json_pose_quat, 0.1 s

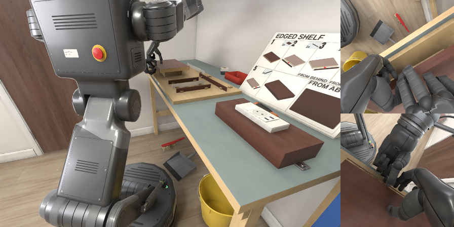R 507 -49 938, 17 -30 -94, -46 82 -34, 43, tips 15 18 125, 24 76 125, 6 76 125, -10 40 66, -21 39 60. L 474 -58 920, 60 -77 -20, 7 -19 98, 7, tips 18 -31 107, 18 -61 109, 6 -44 67, -10 -41 59, -22 -41 53. Base. Camera -518 -374 1147, 85 20 -49, 21 -98 -3
{"right": {"position": [0.507, -0.049, 0.938], "rotation": [0.044, -0.249, 0.953, -0.167], "gripper": 0.043, "thumb": [0.015, 0.018, 0.125], "index": [0.024, 0.076, 0.125], "middle": [0.006, 0.076, 0.125], "ring": [-0.010, 0.040, 0.066], "little": [-0.021, 0.039, 0.060]}, "left": {"position": [0.474, -0.058, 0.920], "rotation": [0.593, 0.739, 0.228, 0.226], "gripper": 0.007, "thumb": [0.018, -0.031, 0.107], "index": [0.018, -0.061, 0.109], "middle": [0.006, -0.044, 0.067], "ring": [-0.010, -0.041, 0.059], "little": [-0.022, -0.041, 0.053]}, "base": [0.000, 0.000, 0.000]}

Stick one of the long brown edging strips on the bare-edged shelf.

{"left": {"position": [0.476, -0.060, 0.919], "gripper": 0.000, "thumb": [0.018, -0.033, 0.105], "index": [0.019, -0.055, 0.106], "little": [-0.021, -0.041, 0.054]}}
